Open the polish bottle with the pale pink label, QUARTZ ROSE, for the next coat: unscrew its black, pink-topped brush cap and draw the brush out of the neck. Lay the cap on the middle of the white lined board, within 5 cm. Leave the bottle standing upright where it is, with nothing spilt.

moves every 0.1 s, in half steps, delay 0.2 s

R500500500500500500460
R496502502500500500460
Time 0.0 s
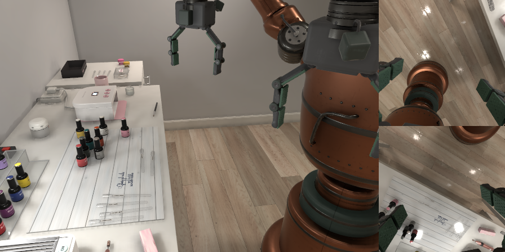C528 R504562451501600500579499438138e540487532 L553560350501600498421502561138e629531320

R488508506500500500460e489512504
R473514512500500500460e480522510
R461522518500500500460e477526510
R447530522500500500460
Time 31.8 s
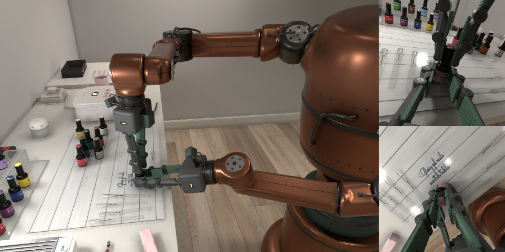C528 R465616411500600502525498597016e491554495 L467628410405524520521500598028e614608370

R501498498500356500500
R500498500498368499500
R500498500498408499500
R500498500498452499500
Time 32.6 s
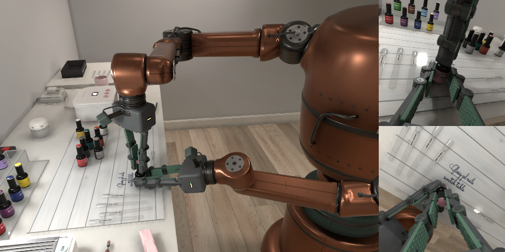C528 R464615410498600501416498555016e491554495 L467628410405524520521500598028e614608370

R500496500
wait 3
R501496498
hold
R503494500
hold
hold
R500500500 L500500500
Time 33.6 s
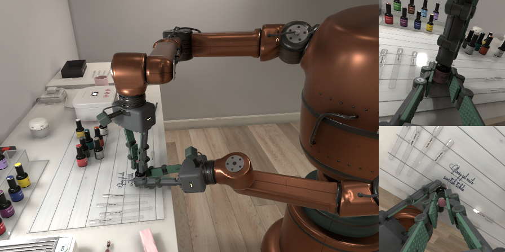C528 R464615410498600501416497555016e491554495 L467627410405523520521500598028e614608370

hold
hold
hold
hold
hold
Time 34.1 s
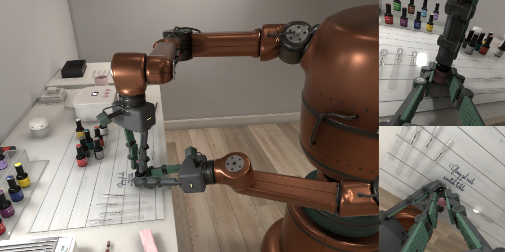C528 R464615410498600501416497555016e491554495 L467627410405523520521500598028e614608370

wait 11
R500498500500500500514
R500498500500500500510
hold
R503500500
hold
hold
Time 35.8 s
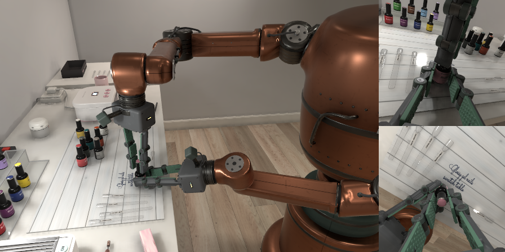C528 R464615410498600501416497555026e491554495 L467627410405523520521500598028e614608370

hold
R500498500500502500500
R500498500500536500500
R500498500500580500500
R503500500500618500500
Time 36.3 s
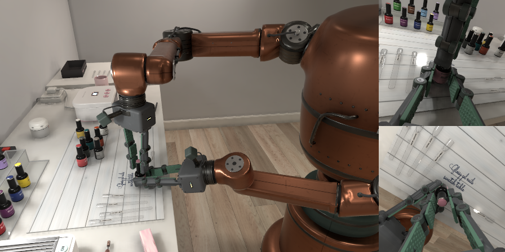C528 R464615410498600501417498555026e491554495 L467627410405523520521500598028e614608370

R503500500500634500500
R503500500500640500500
R500498500500640500500
R500498500500640500500
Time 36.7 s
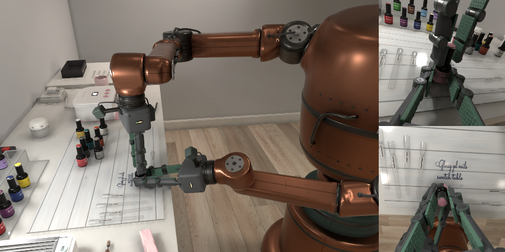C528 R465615410499600502467498594026e491554495 L467627410405523520521500598028e614608370

R500498500500640500500
R503500500500640500500
R503500500500640500500
R502500497500640500500
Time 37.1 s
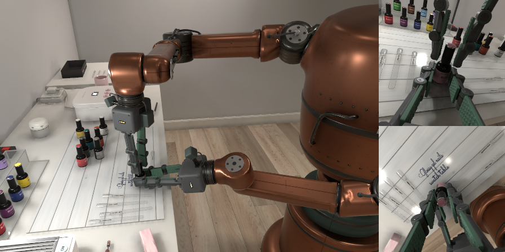C528 R465615411501600502547498588026e491555495 L467627410405523520521500598028e614608370

R501498498500640500500
R501498498500640500500
R500498500500640500500
R502500501499640502500
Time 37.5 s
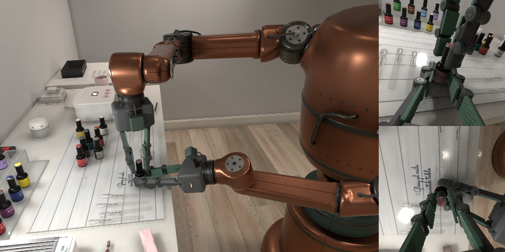C528 R465615410502600501596498527026e491556495 L467627410405523520521500598028e614608370

R502500501499620502500
R502498501500576500500
hold
hold
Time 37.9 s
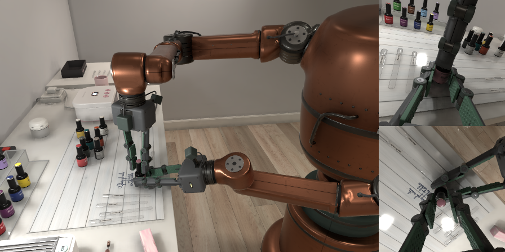C528 R465615410501600499588498453026e492557496 L467627410405523520521500598028e614608370

R501500498500502500500
hold
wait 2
R502498501500500500474
hold
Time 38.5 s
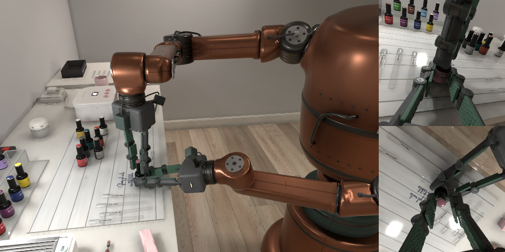C528 R465615410501600499584498445026e492557496 L467627410405523520521500598028e614608370

hold
hold
hold
hold
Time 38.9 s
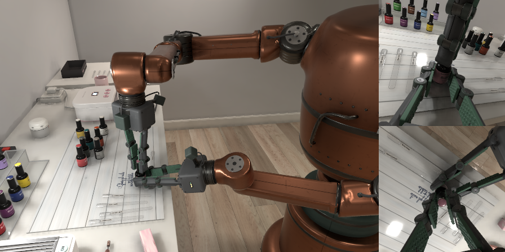C528 R465615410501600499584498445017e492557496 L467627410405523520521500598028e614608370

hold
hold
hold
hold
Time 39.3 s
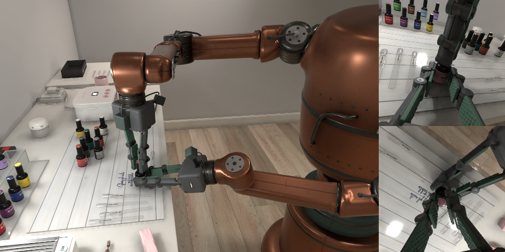C528 R465615410501600499584498445016e492557496 L467627410405523520521500598028e614609370

hold
R501500498500488500500
R501500498500464500500
R501498498500440500500
R503498500498438499500
R503498500498456499500
hold
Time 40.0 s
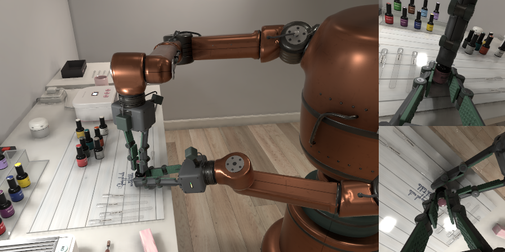C528 R465615410501600499591498459016e492557496 L467628410405523520521500598028e614609370

hold
L500498500
hold
R500498500500500500500
